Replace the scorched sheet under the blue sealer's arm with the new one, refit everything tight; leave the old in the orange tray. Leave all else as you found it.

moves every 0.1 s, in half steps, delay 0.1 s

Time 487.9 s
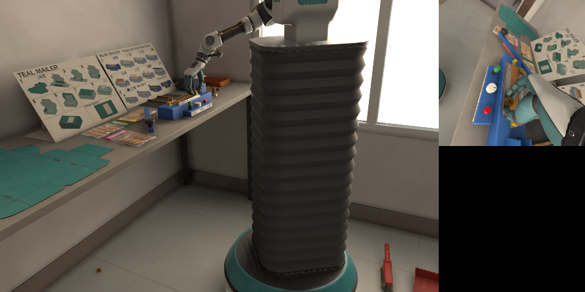C523 R466605667500600500432500427030t515524624i524569625m506569626r490540566l479539560e553524683

R500496496500416500500
R500496496500406500500t500503500i500497500m500496500
R498496496500396500500t500504500i500496500
R500498496500394498500i500495500m500494500
R500496496500456498500t500504500i500495500m500496500
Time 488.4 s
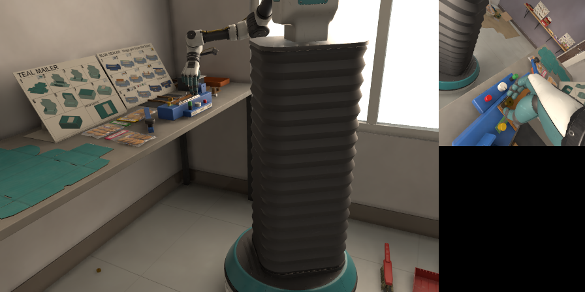C523 R466605667499600499503499400024t515527624i524566625m506566626r490540566l479539560e534539669

R500496496502540498500t500503500i500497500
R506498503502592498500t500501500i500499500
R506498501500604500500t501510498i499495499m500494498r500500498l500500499
R504496498500598500500t502519494i499491497m499490496r500500497l500500497
R500496498500586500500t502521493i499490497m499488495l501500497
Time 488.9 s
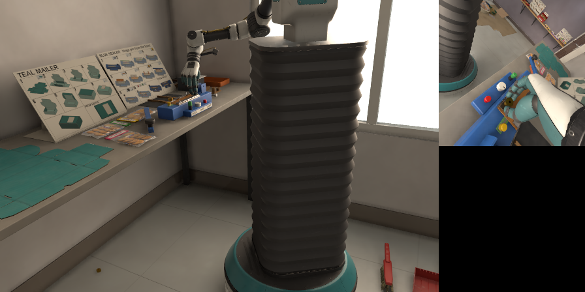C523 R466605667500600500462500408016t515531624i523562625m507563626r490540565l479539559e548529680

R500498498500578500500t502517494m499487495r500500497
R500498498500572500500t502512496i499493498m500490496r500500497l501501497
R500498498502566502500t501510497i498494498m500491497
R500498498502562502500t501508498i499495499m500492497r500500497
R500498498500560502500t500506499i499496499m500493498r500500497l500500498
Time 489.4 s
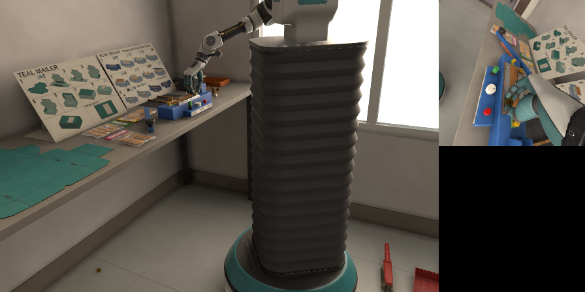C523 R466605667500600500415500447014t515533624i524561625m506563626r490540561l479540555e559522684

R500496498500562502500t500505499l500500498
R500498498500564502500t500504499i499497499m500494498r500501498
R500498498502566500500t500502499i499498499m499495498l500501499
R500498498502570500500t500501499i499499499r499502500l500501500
R500498498502586500500t500501500m499496499r499501502l500500502
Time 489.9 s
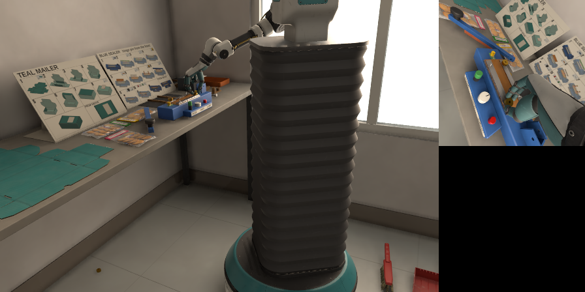C523 R466605667500600500400500499016t515531624i524561625m506563626r490541558l479540552e567534676

R500498498502602500500t500503500m500495498
R500498498502612500500t501507499i499495499m500495498
R500498498500616500500t501510497i499494498m500494497r500501499l500501499
R500498498500616500500t500507498i499495499m500495498r500501498l500501498
R500498498502616498500t500504499i499497499m500497499r500500498
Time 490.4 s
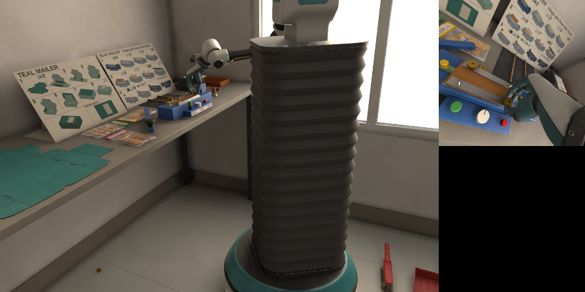C523 R466605667499600499437500578014t516532624i524562625m506561625r490542559l478541554e561558648

R500498498502614498500t500501500i500499500m500499500r500499500l500499501
R500498498502608498500t500499500i500502500m500502500r500499502
R502498498500570498500t500497500i500504500m500504500
R502498498500530498500
hold
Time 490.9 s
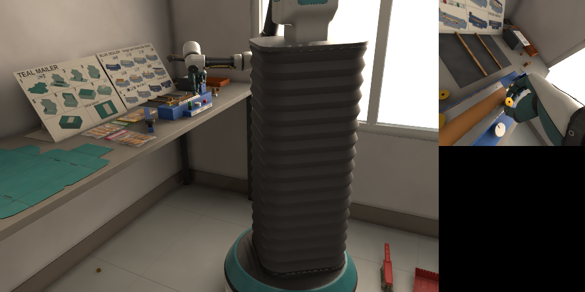C523 R466605667500600500513500599020t515529624i524564625m506564625r490541560l478540554e544563635

Rm500502500r500500501l501500501
Rr500500502l501500502
R500496498500476500500t500496500i500504500m500504500r500501503
R498496498500434500500m500504500r500501503l500500502
R500498500500400500500r500500502
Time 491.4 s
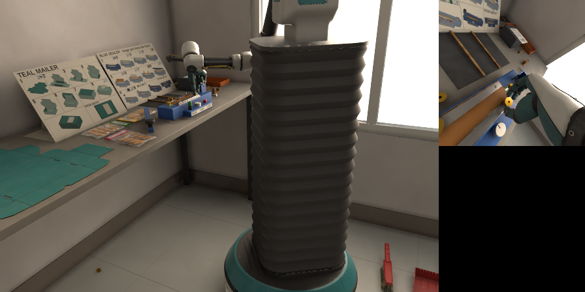C523 R466605667500600500503500600026t515526624i524567625m506567625r490542562l479540556e548563637

R502496500500386500500r500500502l500500502
R504496498500384502500
R502496498500384502500r500499501
R500498496500384502500r500499501l500500501
R498496496498384500500
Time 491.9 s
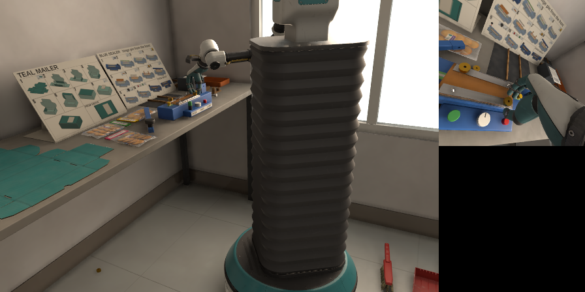C523 R467605667500600501420500560030t515524624i524570625m506570625r490541565l478540558e568549661

R498496496498392500500r500499501
R498494496498410502500l501499501
R498496498498424502500
R498496498498430500500
R498496500500436500500
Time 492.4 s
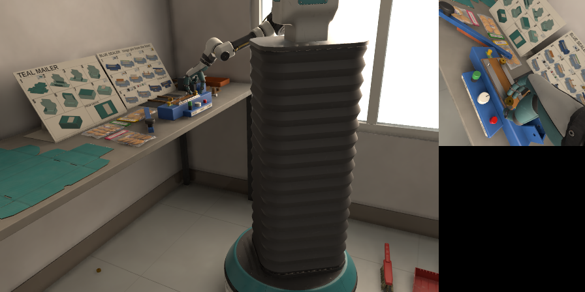C523 R466605667500600500401500484030t515524624i524570625m506570625r490540566l479539560e564527681

R498496500500438500500
R500496500500440500500
R498496498498440500500
R498496496498436500500
R498494496498430500500
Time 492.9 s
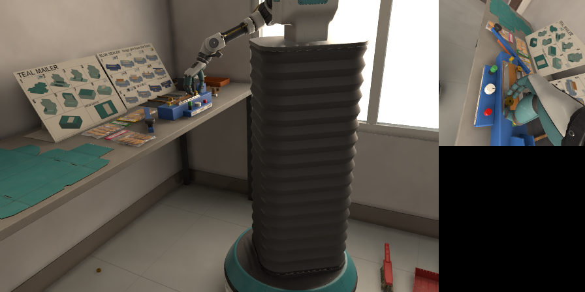C523 R466605667500600501420500440030t515524624i524570625m506570625r490540566l479539560e557522684

R500494496500424500500
R500496496500416500500
R500498496500406500500t500503500i500497500m500496500
R500498496500396500500t500504500i500496500m500495500
R500496496500394498500t500504500i500496500m500495500
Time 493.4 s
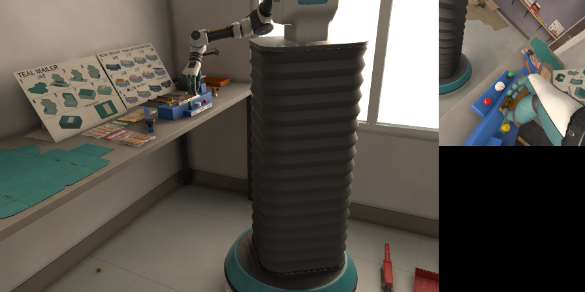C523 R466605667499600500484500401027t515525624i524568625m506568625r490540566l479539560e539536673

R500496496500458498500t500504500i500495500m500495500
R500496498502540496500t500504500m500497500
R506498503502592496500t500507498i499497499m500497498
R506496501500602500500t502518494i499493497m500492496r500500497l500500498
R504496498500598502500t503522492i498491496m500490495
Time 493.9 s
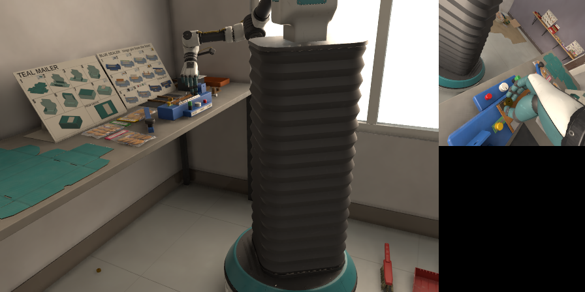C523 R466605667500600500478500402017t514531624i524563625m506562625r490540566l479539560e545532677

R502496496500586500500t504521492i498489496m499489495r500500497l501500497
R500496496500578500500t505522491i498488496m499487494r500500497l501501497
R500498496500572500500t505523491i498486496m499485494r500500497
R500498496500566502500m500486494r500500497l500500498
R500498496500562502500t503522492r500500497l500500498
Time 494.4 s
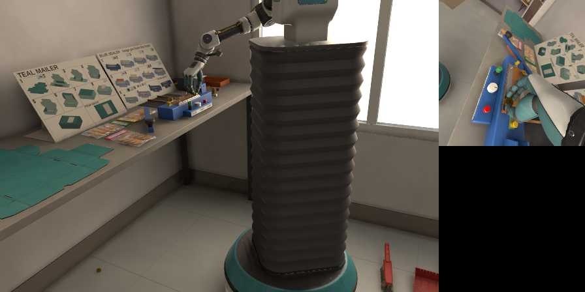C523 R466605667501600500421501439013t515534623i523563625m506561625r490540561l479540555e557522684

R502498496500560502500t503519493i499489496m500490495l500500498
R500498496500562502500t502514495i499492497m499492496r500501497l500501498
R500498496500564502500t502510497i499494498m499493497l500501498
R500498496502568502500t502508498i499495499m500495498
R500498496502572500500t502507498i499494498r500501499l500501499
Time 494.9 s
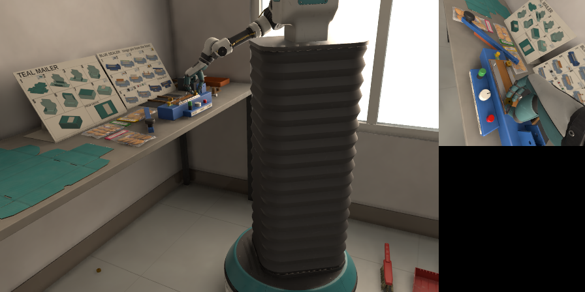C523 R466605667500600499401500487013t515533623i524563625m506561624r490541557l478541552e566530679

R500500496502588500500t502508498l500501499
R500500498500604500500r500501499
R500498498500614502500t501510497i498493498m499494498r499501499
R500498498502616500500t501512496m499493497r499502499
R500500498502618498500t501513496i498491498
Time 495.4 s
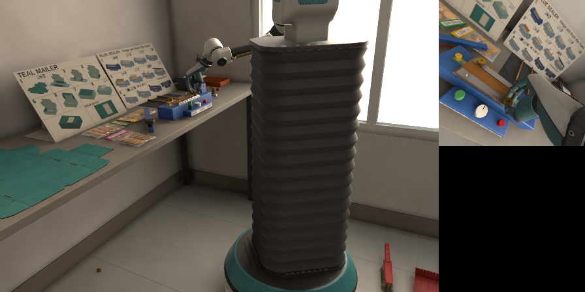C523 R466605667500600499423500563013t515533623i524562625m506560624r490542556l478542551e565554655

R498500498502618498500t501510497i499494498m500496498r500501500
R500502498502618498500t500503499i500498499m500499500r500499500
R500502498502602498500t501498500i500502500m500502501
R500502498502528498500t501496500i500504500m500504500
R500500498502448500500t501495500i500506500m500506500
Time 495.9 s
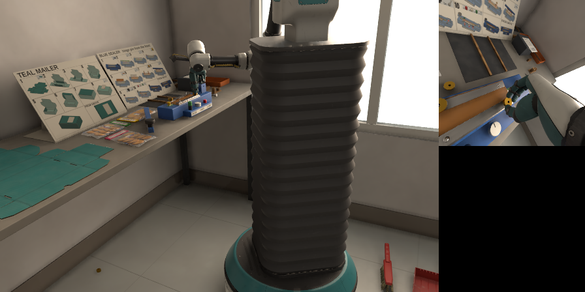C523 R466605667500600499502501600015t514531623i523562625m506560624r490542556l478542551e547563637

R502498500502400500500m500505500
R502494498502386502500i500502500
R502494498500384502500t500498501i500501501m500503501r500500503l500499503
R500496496500384502500t500498501i500501501m501503501r500499504
R498496496500384502500t500498501r500499507l501498506
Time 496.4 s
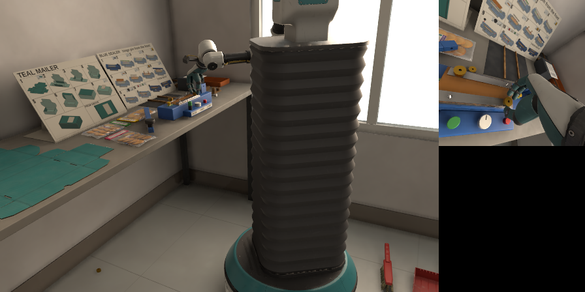C523 R467605667501600500426500567026t515526624i523568625m506567625r490542557l478541552e567551659

R499496494498386502500i500501500m501502500l500499503
R498494496498402502500t500499500m500501500l500500503
R496494498498418502500r500500502l500500502
R496494498500428502500r500500502
R498494498500434502500r500500502
